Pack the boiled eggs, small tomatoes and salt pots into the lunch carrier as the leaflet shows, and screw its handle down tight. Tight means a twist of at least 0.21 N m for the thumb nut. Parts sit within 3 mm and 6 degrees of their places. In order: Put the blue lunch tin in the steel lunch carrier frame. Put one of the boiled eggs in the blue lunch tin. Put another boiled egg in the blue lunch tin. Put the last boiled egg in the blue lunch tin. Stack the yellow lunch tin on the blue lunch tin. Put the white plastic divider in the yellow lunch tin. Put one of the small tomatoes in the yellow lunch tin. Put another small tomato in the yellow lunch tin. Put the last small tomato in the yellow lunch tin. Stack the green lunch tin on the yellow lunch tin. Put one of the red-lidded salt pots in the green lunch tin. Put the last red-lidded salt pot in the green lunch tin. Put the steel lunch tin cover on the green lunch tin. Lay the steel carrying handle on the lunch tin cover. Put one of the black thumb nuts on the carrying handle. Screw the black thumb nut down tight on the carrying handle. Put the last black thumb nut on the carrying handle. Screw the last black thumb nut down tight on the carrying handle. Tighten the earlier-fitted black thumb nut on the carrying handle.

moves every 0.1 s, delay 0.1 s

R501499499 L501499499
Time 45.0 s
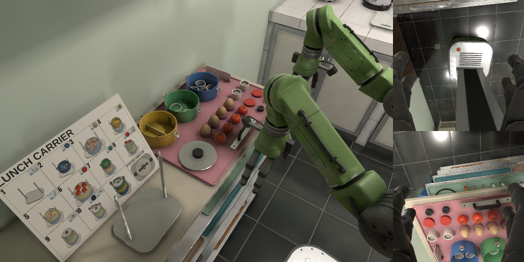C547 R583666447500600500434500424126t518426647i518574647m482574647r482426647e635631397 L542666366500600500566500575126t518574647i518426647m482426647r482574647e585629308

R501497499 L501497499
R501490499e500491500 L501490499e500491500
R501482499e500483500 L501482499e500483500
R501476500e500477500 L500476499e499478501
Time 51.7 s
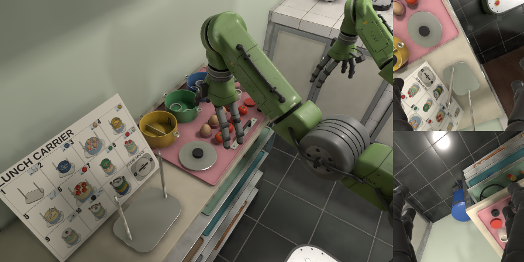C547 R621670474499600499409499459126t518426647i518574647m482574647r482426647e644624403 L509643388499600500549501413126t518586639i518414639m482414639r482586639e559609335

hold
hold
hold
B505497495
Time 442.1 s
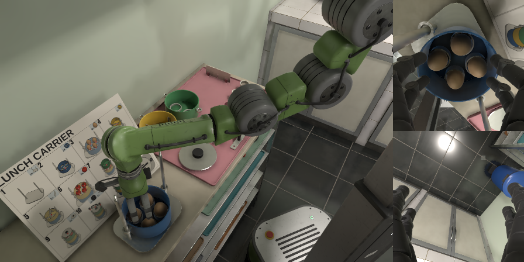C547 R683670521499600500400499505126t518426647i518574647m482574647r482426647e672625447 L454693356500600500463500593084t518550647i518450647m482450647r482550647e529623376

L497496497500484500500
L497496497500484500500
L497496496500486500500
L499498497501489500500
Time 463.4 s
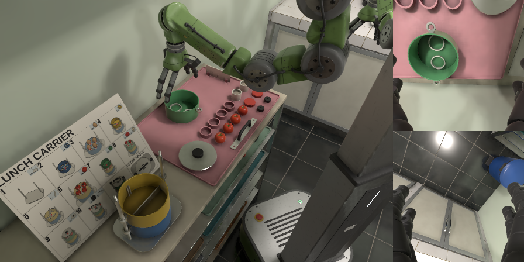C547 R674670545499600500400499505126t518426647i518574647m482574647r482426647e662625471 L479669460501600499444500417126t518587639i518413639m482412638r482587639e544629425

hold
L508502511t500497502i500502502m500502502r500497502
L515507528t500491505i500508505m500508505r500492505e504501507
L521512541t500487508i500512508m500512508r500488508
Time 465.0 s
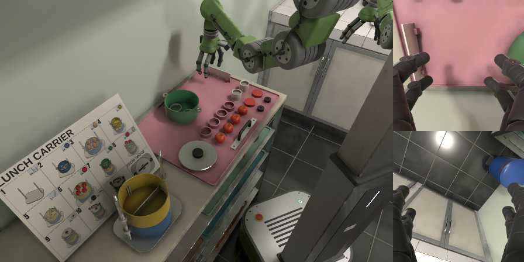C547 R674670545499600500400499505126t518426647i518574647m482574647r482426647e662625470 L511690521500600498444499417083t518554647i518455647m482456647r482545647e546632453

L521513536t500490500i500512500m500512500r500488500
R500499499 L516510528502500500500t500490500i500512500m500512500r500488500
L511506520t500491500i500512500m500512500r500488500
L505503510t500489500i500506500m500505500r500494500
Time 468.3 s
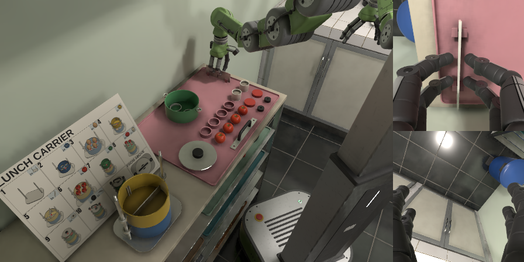C547 R674670545499600500400499505126t518426647i518574647m482574647r482426647e662625470 L521708540500600500445500417012t518514646i518486647m482486647r482514647e546625469

Lt500496500i500506500m500505500r500495500
Lt500496500i500506500m500505500r500495500
Lt500496500i500505500m500505500r500495500
Lt500495500i500501499m500505500r500499500
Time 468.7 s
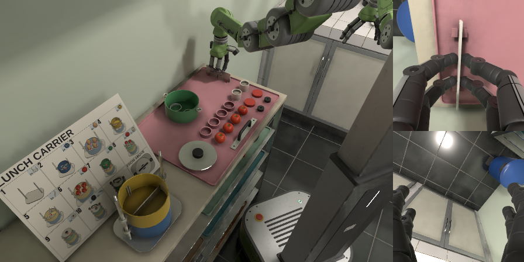C547 R674670545499600500400499505126t518426647i518574647m482574647r482426647e662625470 L521708540500600500445500417002t518510646i518492647m482491647r482509647e546625469

Lt500495497i500509495m500508496r500491496
Lt500489494i500519490m500517491r500482491
Lt500485491i500527485m500524485r500475485
Li500525486r500476486
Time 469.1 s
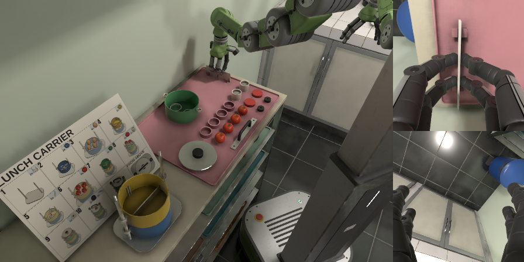C547 R674670545499600500400499505126t518426647i518574647m482574647r482426647e662625470 L521708540500600500445500417000t518508646i518493646m482493647r482508647e546625469

Lm500522487
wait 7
L500498499
L500489499
L500479499
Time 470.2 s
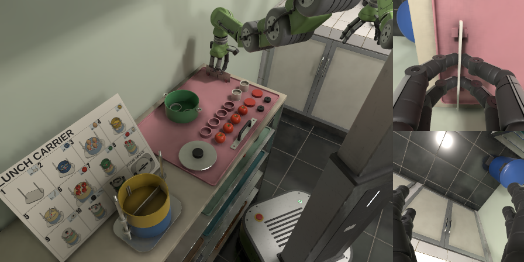C547 R674670545499600500400499505126t518426647i518574647m482574647r482426647e662625470 L521708540500600500445500417000t518507646i518494646m482494646r482507646e546625469

L500476498
L501481498
L500489498
L500495499500500500500
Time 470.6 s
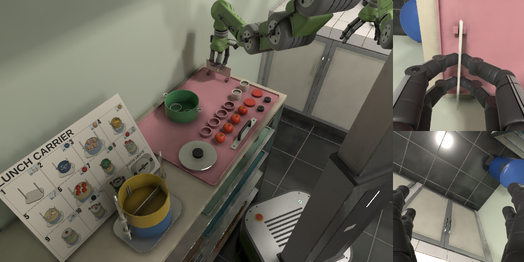C547 R674670545499600500400499505126t518426647i518574647m482574647r482426647e662625470 L521699540500600501445500417000t518507646i518494646m482494646r482507646e547626467

hold
hold
L499485497
L497470495
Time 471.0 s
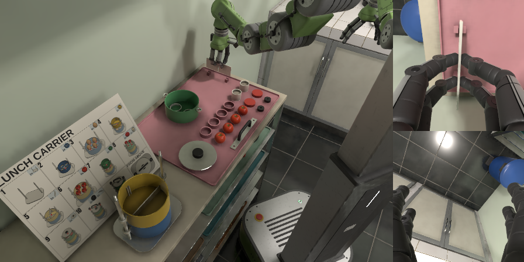C547 R674670545499600500400499505126t518426647i518574647m482574647r482426647e662625470 L521698540500600501445500417000t518507646i518494646m482494646r482507646e547626467

L492461488i500523487
L486461479
L479468467
L472477457
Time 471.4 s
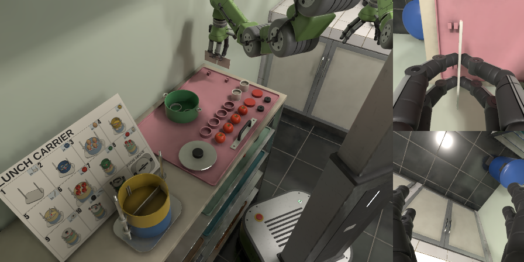C547 R674670545499600500400499505126t518426647i518574647m482574647r482426647e662625470 L518685536499600501445501417000t518507646i518494646m482494646r482507646e547627463

L469484451
L468486450
L470487450
L471488449
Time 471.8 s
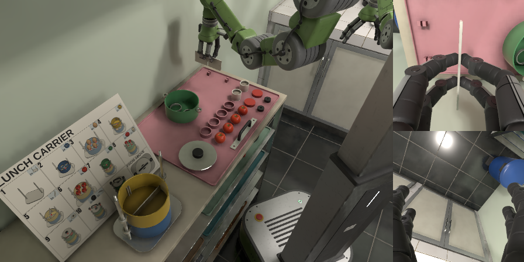C547 R674670545499600500400499505126t518426647i518574647m482574647r482426647e662625470 L506677517500600502445501417000t518507646i518494646m482494646r482507646e544630451

L471488449
L471488449
L471487448
L471488447
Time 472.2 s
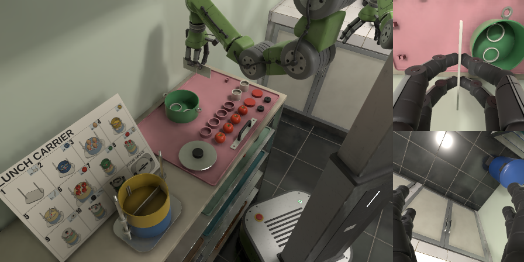C547 R674670545499600500400499505126t518426647i518574647m482574647r482426647e662625471 L494672497500600502445501417000t518507646i518494646m482494646r482507646e543631440

L473488446
L475487446e499485480
L477486445e499482481
L478485445e499481482
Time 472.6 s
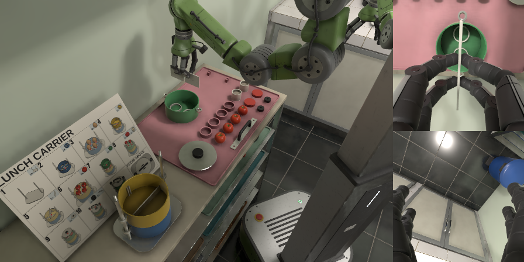C547 R674670545499600500400499505126t518426647i518574647m482574647r482426647e662625471 L483667475500600502445501417000t518507646i518494646m482494646r482507646e543627430

L479485445498500500500e498482484
L480485445e497483485
L480486445
L480487444
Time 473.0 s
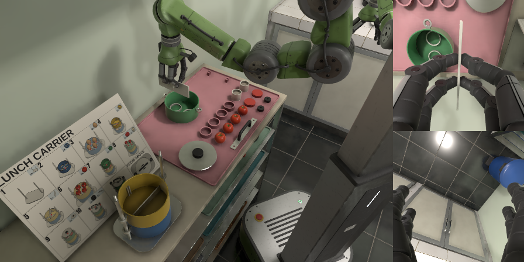C547 R674670544499600500400499505126t518426647i518574647m482574647r482426647e662625471 L475661453500600501445501417000t518507646i518494646m482494646r482507646e542620423

L481486443
L482485443
L485485444
L488486444
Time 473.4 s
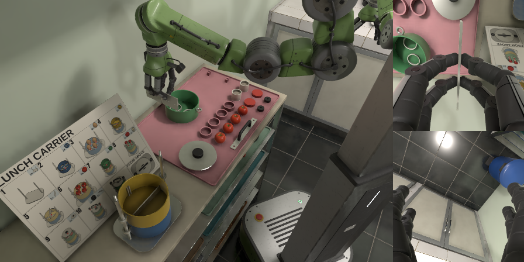C547 R674670545499600500400499505126t518426647i518574647m482574647r482426647e662625471 L467655430500600501445501417000t518507646i518494646m482494646r482507646e539615417

L490486444
L490486444
L492485443
L494485442500500499500
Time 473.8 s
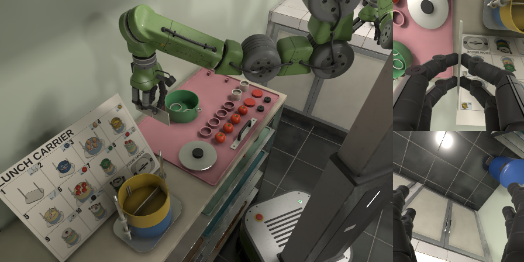C547 R674670544499600500400499505126t518426647i518574647m482574647r482426647e662625471 L462650407500600501445500417000t518507646i518494646m482494646r482507646e535610411

L496485441e487488480
L497485441e487490478
L498486442499500501500
L498490443
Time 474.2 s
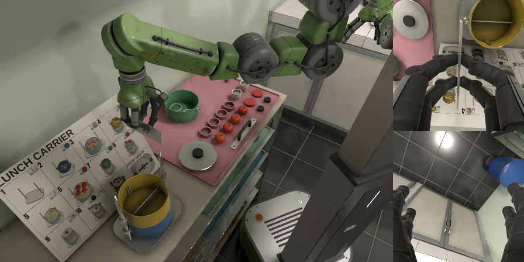C547 R674670544499600500400499505126t518426647i518574647m482574647r482426647e662625471 L460644383501600501445502417000t518507646i518494646m482494646r482507646e530604402

L498503446499500501500
L498520453499500501500e494508481
L499539469
L500551486
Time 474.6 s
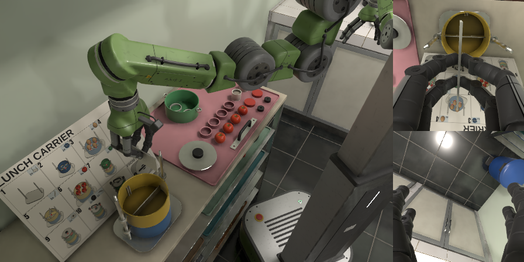C547 R674670544499600500400499505126t518426647i518574647m482574647r482426647e662625471 L459645361501600501445501417000t518507646i518494646m482494646r482507646e525603393

L501552498
L502546502
L501535503
L501524502
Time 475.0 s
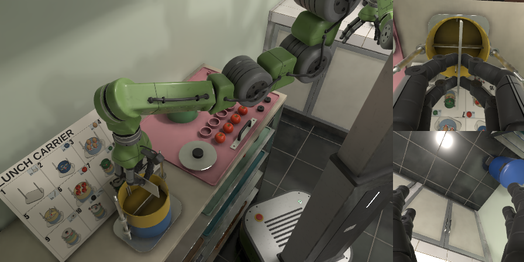C547 R674669544499600500400499505126t518426647i518574647m482574647r482426647e662625471 L459665357501600501445501417000t518507646i518494646m482494646r482507646e526614392

L501513501
hold
hold
hold
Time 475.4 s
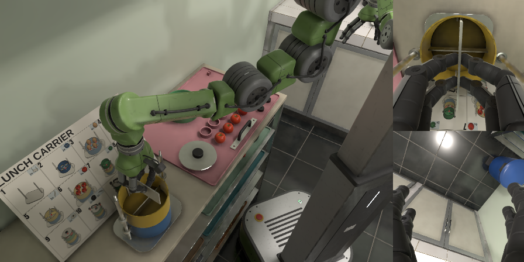C547 R674670544499600500400499505126t518426647i518574647m482574647r482426647e662625471 L459672358500600500445500417000t518507646i518494646m482494646r482507646e527618392

hold
L502499500
L503499501t500485492i500522488m500523487
hold
hold
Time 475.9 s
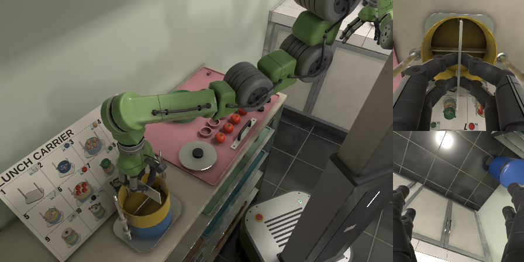C547 R674670544499600500400499505126t518426647i518574647m482574647r482426647e662625471 L459672358500600500445500417000t518507646i518494646m482494646r482507646e527618393

hold
L500507499
L499514499501500500500
L500516499
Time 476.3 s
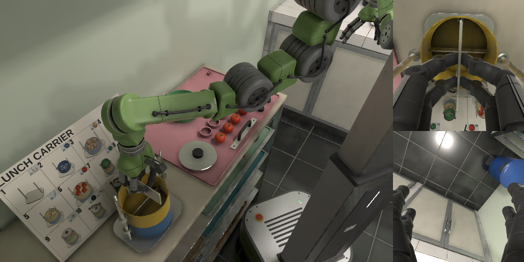C547 R674670544499600500400499505126t518426647i518574647m482574647r482426647e662625471 L459674358500600500445500417000t518507646i518494646m482494646r482507646e527619393

L501512500
L501509501
Lr500478489
L499501500
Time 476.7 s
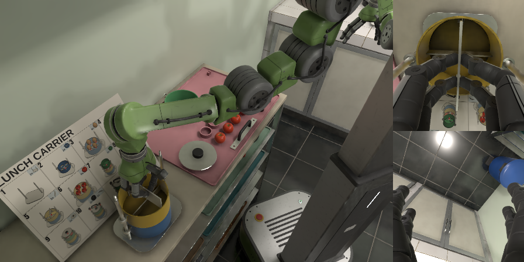C547 R674670544499600500400499505126t518426647i518574647m482574647r482426647e662625471 L459678358500600501445501417000t518507646i518494646m482494646r482507645e527621392

hold
hold
L501501501
L500503501
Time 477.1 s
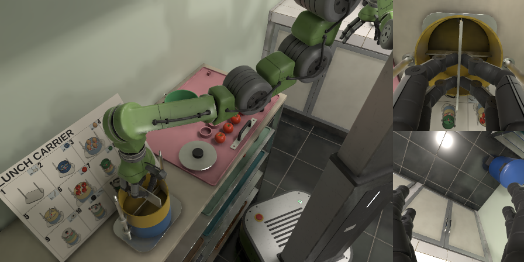C547 R674670544499600500400499505126t518426647i518574647m482574647r482426647e662625471 L459678358500600501445501417000t518507646i518494646m482494646r482507646e527621392

L500506501
L500507501
L500506501
hold
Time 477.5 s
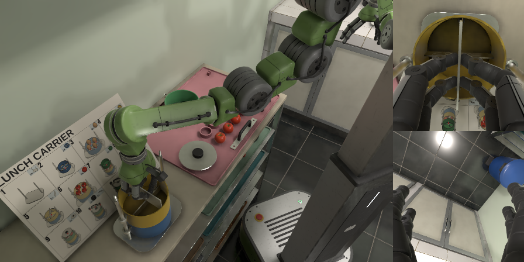C547 R674670544499600500400499505126t518426647i518574647m482574647r482426647e662625471 L459681358500600501445501417000t518507646i518494646m482494646r482507646e527622393

hold
hold
L500501501
L500502500
L499503500500500500500
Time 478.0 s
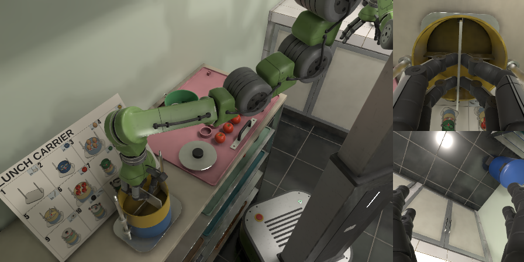C547 R674670544499600500400499505126t518426647i518574647m482574647r482426647e662625471 L459682358500600501445501417000t518507646i518494646m482494646r482507646e527622393

L499504500
L500505501
L500506501
L500506501
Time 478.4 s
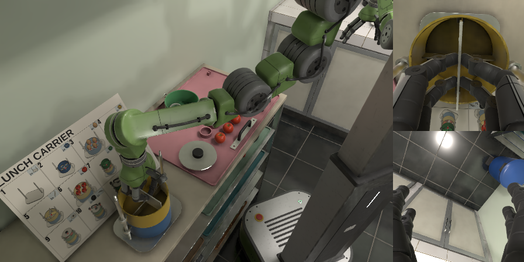C547 R674670544499600500400499505126t518426647i518574647m482574647r482426647e662625471 L459683358501600501445501417000t518507646i518494646m482494646r482507646e527623393

L499506501
hold
hold
hold
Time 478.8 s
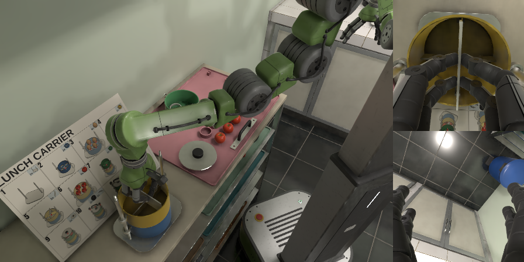C547 R674670544499600500400499505126t518426647i518574647m482574647r482426647e662625471 L459684358500600500445500417000t518507646i518494646m482494646r482507646e527623393

L499502501
L500499501
L499496501
L499495501
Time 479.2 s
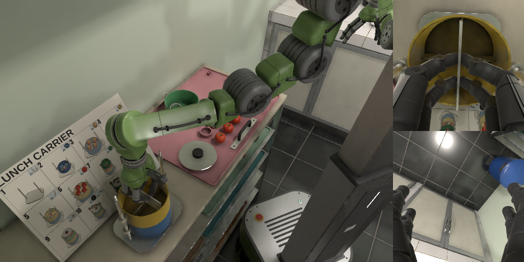C547 R674670544499600500400499505126t518426647i518574647m482574647r482426647e662625471 L459684358500600501445501417000t518507646i518494646m482494646r482507646e527623393

hold
hold
hold
L500499501
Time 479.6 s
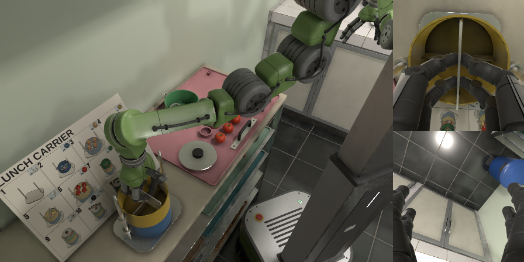C547 R674669544499600500400499505126t518426647i518574647m482574647r482426647e662625471 L459683358501600500445501417000t518507646i518494646m482494646r482507646e527623393

L500502501501500501500
L499503501
L499504501
hold
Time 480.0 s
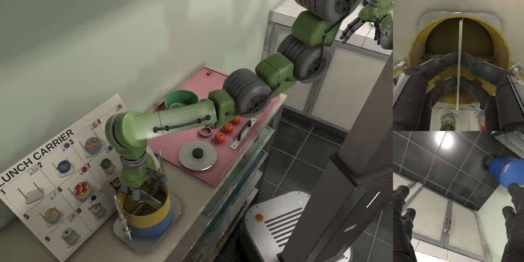C547 R674669544499600500400499505126t518426647i518574647m482574647r482426647e662625471 L459684358500600501445501416000t518507646i518494646m482494646r482507646e527623393

hold
L499502501
hold
hold
L499499501
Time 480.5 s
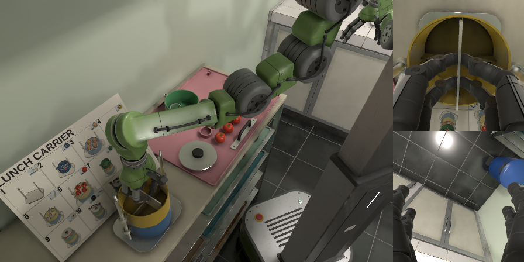C547 R674670544499600500400499505126t518426647i518574647m482574647r482426647e662625471 L459684358500600501445501416000t518507646i518494646m482494646r482507646e527623392

L499496501
L499494501r500477487
L499493501
hold
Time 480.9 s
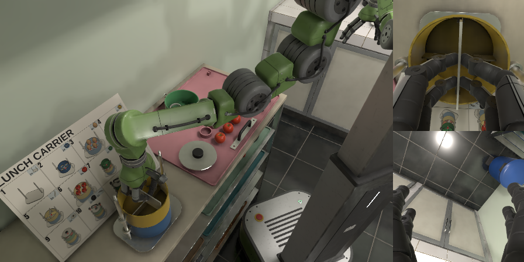C547 R674669544499600500400499505126t518426647i518574647m482574647r482426647e662625471 L459683358500600501445501417000t518507646i518494646m482494646r482507646e527623393

hold
L500498501
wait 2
L499500501
L499503501
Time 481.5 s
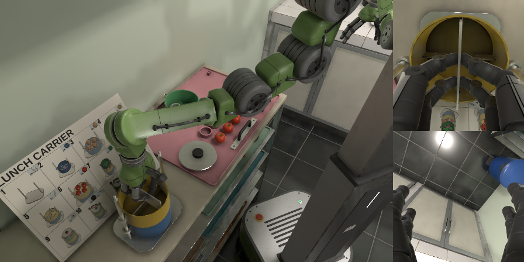C547 R674669544499600500400499505126t518426647i518574647m482574647r482426647e662625471 L459683358500600501445501417000t518507646i518494646m482494646r482507646e527623393

L499505501
L500507500
hold
L499503501
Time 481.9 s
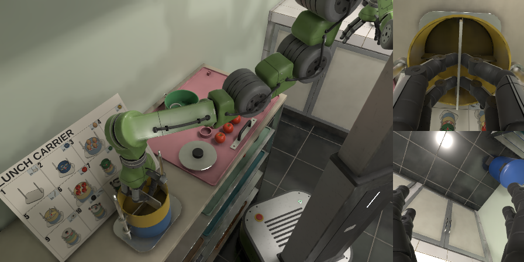C547 R674670544499600500400499505126t518426647i518574647m482574647r482426647e662625471 L459684358500600501445501417000t518507646i518494646m482494646r482507646e527623392

hold
hold
L499500501
L499497501
L499495501
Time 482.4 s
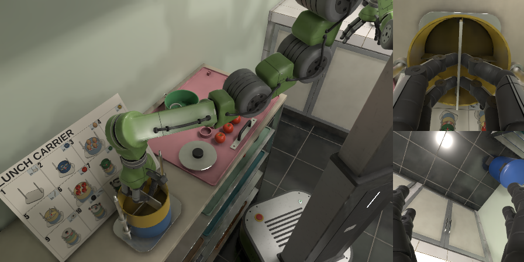C547 R674670544499600500400499505126t518426647i518574647m482574647r482426647e662625471 L459684358500600501445501417000t518507646i518494646m482494646r482507646e527623392

L499493501
hold
hold
hold
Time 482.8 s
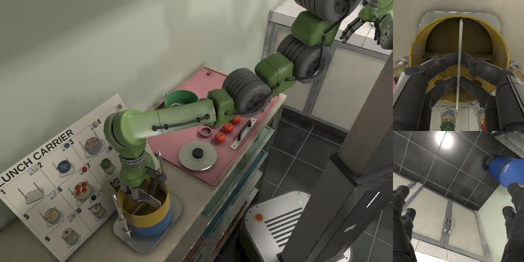C547 R674669544499600500400499505126t518426647i518574647m482574647r482426647e662625471 L459683358500600501445501417000t518507646i518494646m482494646r482507646e527623392

hold
L500501500
L500503500501501500500
L500505501
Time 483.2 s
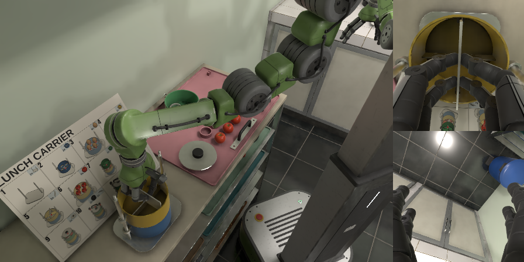C547 R674669544499600500400499505126t518426647i518574647m482574647r482426647e662625471 L459683358500600501445501417000t518507646i518494646m482494646r482507646e527623392

L499506501500500500500
hold
hold
hold
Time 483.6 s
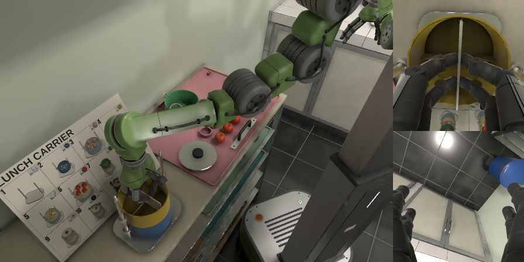C547 R674670544499600500400499505126t518426647i518574647m482574647r482426647e662625471 L459684358501600501445501417000t518507646i518494646m482494646r482507646e526623392

hold
L499499501
L500496501
L500494501
L500493501
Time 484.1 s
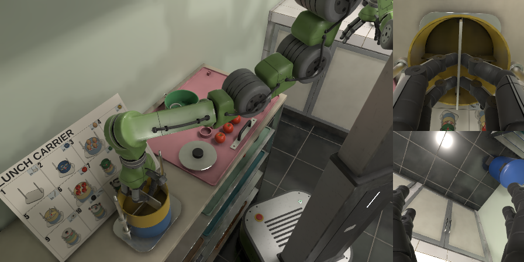C547 R674669544499600500400499505126t518426647i518574647m482574647r482426647e662625471 L459684358501600501445502417000t518507646i518494646m482494646r482507646e527623392

hold
hold
hold
hold
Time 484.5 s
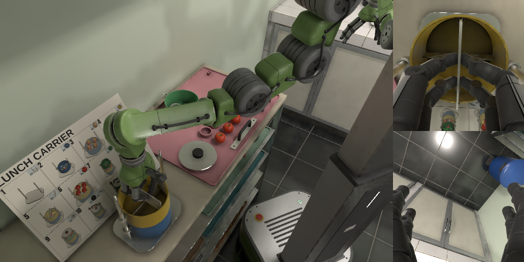C547 R674669544499600500400499505126t518426647i518574647m482574647r482426647e662625471 L459682358501600501445501417000t518507646i518494646m482494646r482507646e527622392

L500501500
L500504500501500501500
L500507501
L500508501
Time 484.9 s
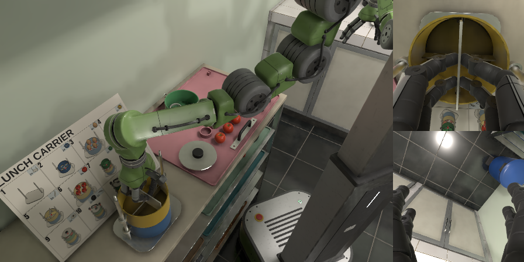C547 R674669544499600500400499505126t518426647i518574647m482574647r482426647e662625471 L459684358500600502445502417000t518507646i518494646m482494646r482507646e527623392

hold
hold
hold
hold
L500501501
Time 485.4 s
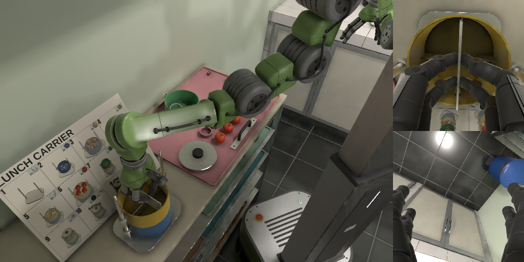C547 R674670544499600500400499505126t518426647i518574647m482574647r482426647e662625471 L459684358500600502445501417000t518507645i518494646m482494646r482507646e527623392

L500498501
L499496501
L499494500
hold
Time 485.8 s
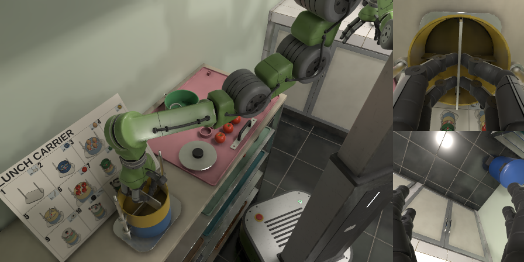C547 R674669544499600500400499505126t518426647i518574647m482574647r482426647e662625471 L459684358501600502445502417000t518507646i518494646m482494646r482507646e527623392

hold
hold
hold
L499500501
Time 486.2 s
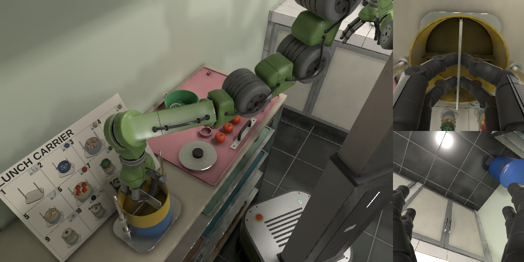C547 R674670544499600500400499505126t518426647i518574647m482574647r482426647e662625471 L459683358501600502445502417000t518507646i518494646m482494646r482507646e527623392

L499502502500500500500
L499504502
L499506501
hold
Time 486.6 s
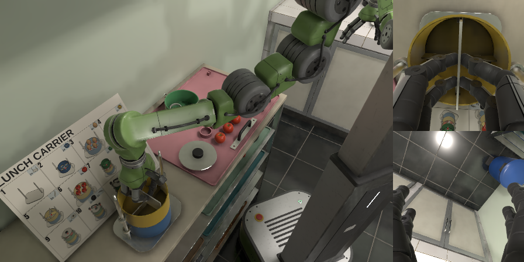C547 R674669544499600500400499505126t518426647i518574647m482574647r482426647e662625471 L459684358501600502445502417000t518507645i518494646m482494646r482507646e526623392

hold
hold
hold
L499500501
L499497502
